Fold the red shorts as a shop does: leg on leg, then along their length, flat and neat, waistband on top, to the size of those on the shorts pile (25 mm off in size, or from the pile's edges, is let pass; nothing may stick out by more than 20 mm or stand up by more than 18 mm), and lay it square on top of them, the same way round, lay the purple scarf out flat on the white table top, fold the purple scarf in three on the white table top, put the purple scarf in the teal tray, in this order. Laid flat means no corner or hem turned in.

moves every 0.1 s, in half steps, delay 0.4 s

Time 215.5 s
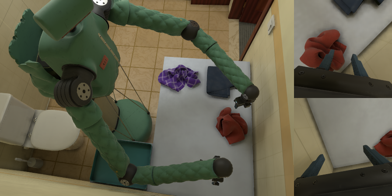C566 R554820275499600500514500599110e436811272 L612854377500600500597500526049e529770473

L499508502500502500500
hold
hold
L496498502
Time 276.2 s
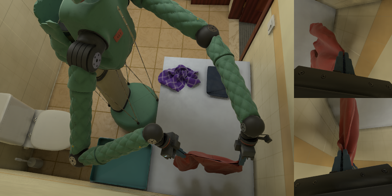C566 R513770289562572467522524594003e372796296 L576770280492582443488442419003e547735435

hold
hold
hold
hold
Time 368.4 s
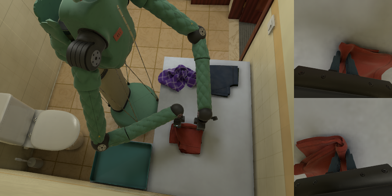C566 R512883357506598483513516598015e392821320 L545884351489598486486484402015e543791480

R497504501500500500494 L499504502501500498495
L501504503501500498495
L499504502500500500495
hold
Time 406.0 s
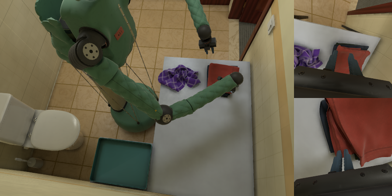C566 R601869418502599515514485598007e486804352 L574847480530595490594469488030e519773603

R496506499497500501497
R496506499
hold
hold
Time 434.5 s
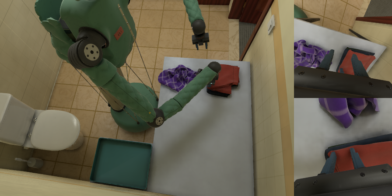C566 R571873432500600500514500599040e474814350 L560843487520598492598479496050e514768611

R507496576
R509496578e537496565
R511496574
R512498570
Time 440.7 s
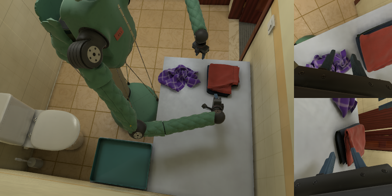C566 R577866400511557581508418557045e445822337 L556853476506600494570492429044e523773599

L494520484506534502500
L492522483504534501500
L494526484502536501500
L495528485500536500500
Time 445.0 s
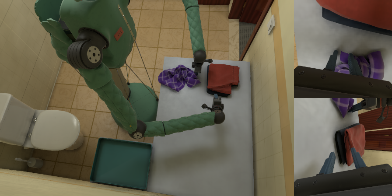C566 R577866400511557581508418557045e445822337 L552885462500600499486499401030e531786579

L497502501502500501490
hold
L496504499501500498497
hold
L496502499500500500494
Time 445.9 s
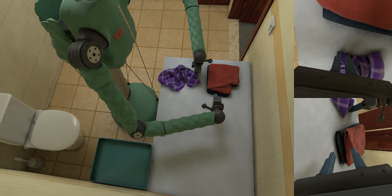C566 R577866400511557581508418557045e445822337 L552885462500600500486500401012e531786579

hold
L496502499
hold
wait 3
L497504501500500500490
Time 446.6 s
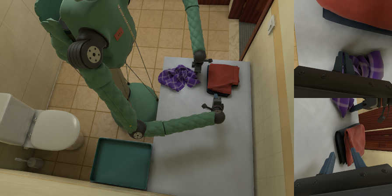C566 R577866400511557581508418557045e445822337 L552885462500600499486499401005e531786579

hold
L496500499
L496500499
L497502501
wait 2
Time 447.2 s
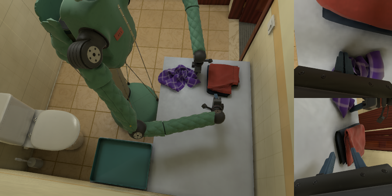C566 R577866400511557581508418557045e445822337 L552885462500600499486499401002e531786579

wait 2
R494494487 L494490498
R490490475499498497505 L488474497
R488484459499496494500 L484452495497500498500
R485480450500494493503 L483434494
R483478441500494493500 L482424491497498498500
R481478442498494492500 L481422485495498497500
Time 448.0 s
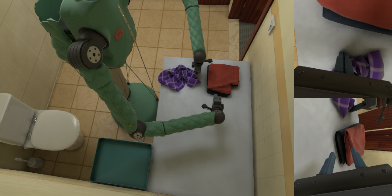C566 R577866399511557581508418557045e445822336 L552885462500600499485499401002e531785579

R485478442499494490500 L481420485495500497500
R486480445498496492500 L481422485494500498500
R486480448500496493500 L484420485
R485480450498494492503 L485422483496500499500
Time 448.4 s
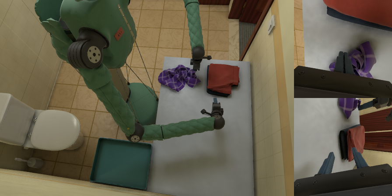C566 R574863389510558581502418558048e442820331 L549872461501600497486497401002e532782583

R485478454499492487500 L484422480492500497500
R483478456498494484500 L485420479491500496500
R482476457498494484500 L486418474489500495500
R485476461497492483503e494484477 L484422473489500495500
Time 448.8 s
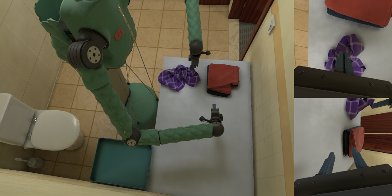C566 R571859377511558581495419558048e438818324 L545855458503600493486493401002e533777585

R484474459497492483500 L485420471489500495500
R485474461497494483500 L488420471488500497500
R483474460497494483500 L487420468488500497500
R484476466497492483503 L487422468488500497500
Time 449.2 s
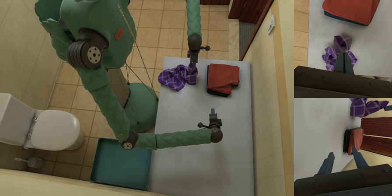C566 R568855368513558581483421559051e434816319 L543839453506599486486487402002e535773586

R484474463497492483500 L489420466489500495500
R484472466497494483500 L490422467489500495500
R483472467498494482500 L490424467488500497500
R485474469498494482500 L489424466488500497500
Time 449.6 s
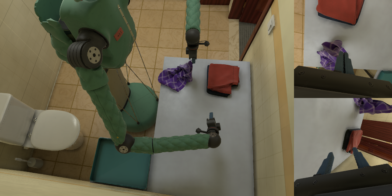C566 R565850359516558580471426560054e429813314 L540822447509597478485479403002e538770585

R485476471498494484500 L489426466489500495500
R487478472498492484504 L491428466489500495500
R485478471497492483500 L495428463489500495500
R486480474495494485500 L494432462489502495500
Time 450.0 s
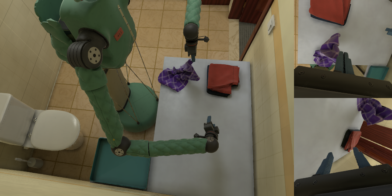C566 R562844352520558579458432560057e424811310 L538805440512595470485472405002e542768581

R488480475494496487500 L494432462489500495500
R489478473494496487500 L496432462489500495500
R487480472495496485500 L500430460489500495500
R488482475495496485503 L501430458489500495500
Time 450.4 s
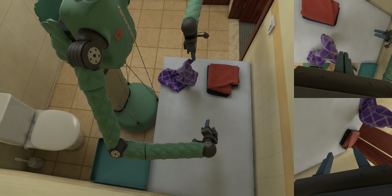C566 R559840345523557579447439559058e420809307 L537790432515591462484465408002e547766574

R486482477494496487500 L503432459489500495500
R486480477493496486500 L505430456489500495500
R485482479493496486500 L507432452489500495500
R484482480494496487500 L508434451489500495500
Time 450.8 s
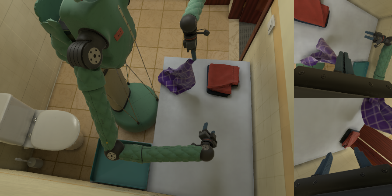C566 R557836339526557578439447559061e415807304 L537776423518587455482458411002e553763565

R485482479494496487500 L511434450489500495500
R487484480494496487503 L512438448489500495500
R489482481494496487500 L513440447489500495500
R488480482494496487504 L516440443489500495500
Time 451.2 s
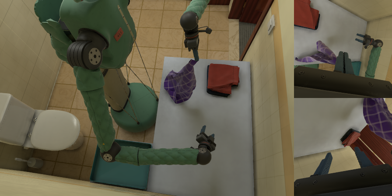C566 R554833334530558576432457560064e411805302 L538762413521583449481452414002e559759554

R488482482494496487500 L516440443489500495500
R487484484494494487500 L518440443487500494500
R488484482495496485500 L519440445487500494500
R488484482495496485500 L521440447489500495500
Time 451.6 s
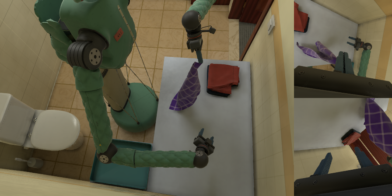C566 R552830329533558574427466559067e407804300 L541749401524578443479447418002e564755541

R487486487494496487505 L520440444489500495500
R488488490493496488500 L517446444489500495500
R490490493495498490497 L511458457492500497500
R493490496497498493500 L510470471495500497500
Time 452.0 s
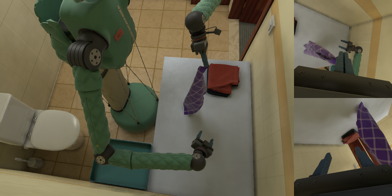C566 R549827324537557573422476558068e403803299 L545736388527573437477441423002e568751529

R496494499 L505484489
hold
L497496505497500501500
hold
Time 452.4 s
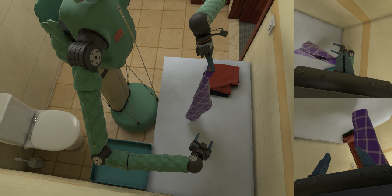C566 R547825321540557572419486556073e399802298 L549726376528568432475437427002e570746518

hold
hold
hold
hold
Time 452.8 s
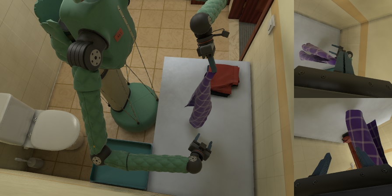C566 R547825321540557572418487556070e399802298 L550724374529566431475436428002e570745517

R498496506 L498498506
R500496507
L498496506
hold
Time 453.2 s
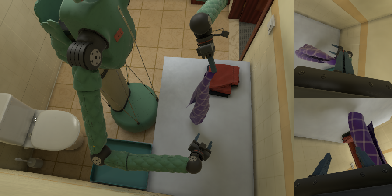C566 R547825321540557572418487556070e399802298 L550724374529566431475436428002e570745517

hold
hold
hold
hold
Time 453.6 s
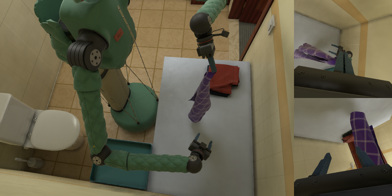C566 R547825321540557572418487556070e399802298 L550724374529566431475436428002e570745517

hold
hold
hold
hold
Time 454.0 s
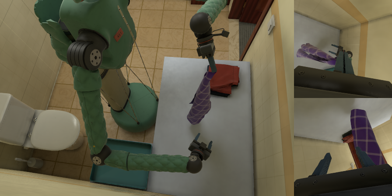C566 R547825321540557572418487556070e399802298 L550724374529566431475436428002e570745517

hold
hold
hold
hold
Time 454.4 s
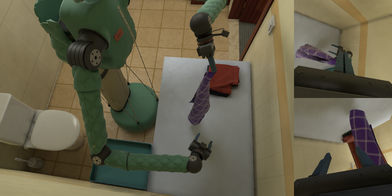C566 R547825321540557572418487556070e399802298 L550724374529566431475436428002e570745517

hold
hold
hold
hold
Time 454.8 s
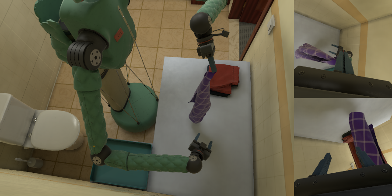C566 R547825321540557572418487556070e399802298 L550724374529566431475436428002e570745517

hold
hold
hold
hold
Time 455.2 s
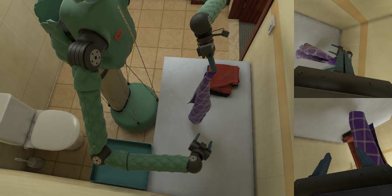C566 R547825321540557572418487556070e399802298 L550724374529566431475436428002e570745517

hold
hold
hold
hold
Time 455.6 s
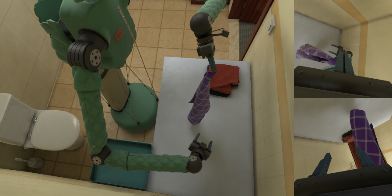C566 R547825321540557572418487556070e399802298 L550724374529566431475436428002e570745517

hold
hold
hold
hold
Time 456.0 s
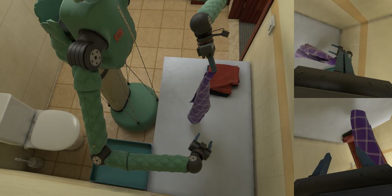C566 R547825321540557572418487556070e399802298 L550724374529566431475436428002e570745517

hold
hold
hold
hold
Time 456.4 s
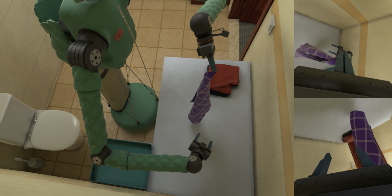C566 R547825321540557572418487556070e399802298 L550724374529566431475436428002e570745517

hold
hold
hold
hold
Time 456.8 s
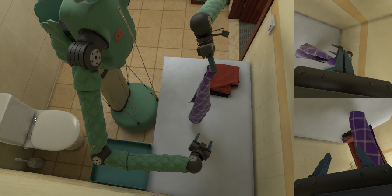C566 R547825321540557572418487556070e399802298 L550724374529566431475436428002e570745517

hold
hold
hold
hold
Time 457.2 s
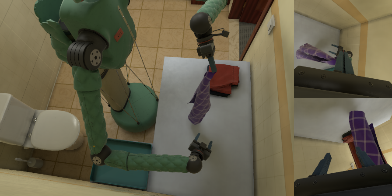C566 R547825321540557572418487556070e399802298 L550724374529566431475436428002e570745517

hold
hold
hold
hold
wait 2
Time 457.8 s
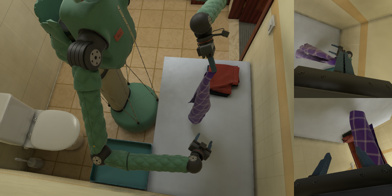C566 R547825321540557572418487556070e399802298 L550724374529566431475436428002e570745517

hold
hold
L502490504499494502500
L508480503498488506500
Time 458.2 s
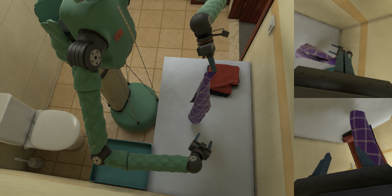C566 R547825321540557572418487556070e399802298 L550724374529566431475436428002e570745517

L515470503496484509500
L521462504494478513500e501498477
L524458504493472514500
L524458504495472516500
L523456505495470516500
